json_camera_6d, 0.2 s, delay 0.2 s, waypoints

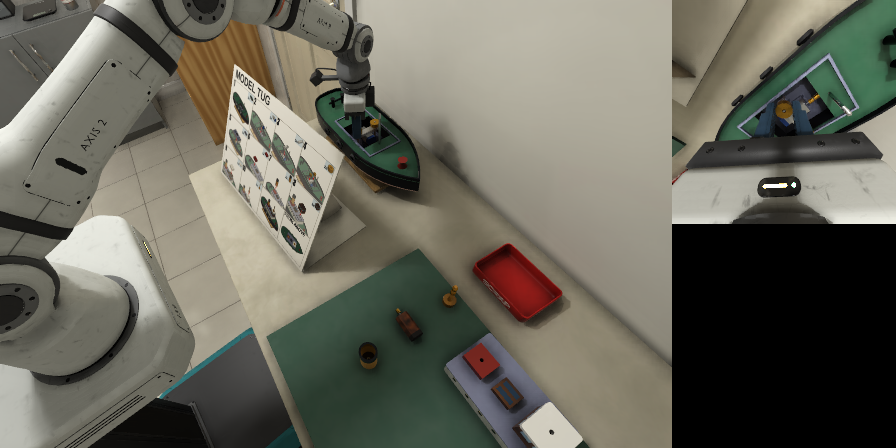R 55 -244 859, 10 56 82, 7 -83 56, 24. Base. Camera 675, -10 -56 -82
{"arm": {"position": [0.055, -0.244, 0.859], "rotation": [-0.993, 0.002, 0.118, 0.065, -0.825, 0.561], "gripper": 0.024}, "base": [0.000, 0.000, 0.000]}

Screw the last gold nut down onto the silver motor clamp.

{"arm": {"position": [0.056, -0.245, 0.859], "rotation": [-0.976, -0.106, 0.190, 0.194, -0.818, 0.541], "gripper": 0.012}, "base": [0.000, 0.000, 0.000]}
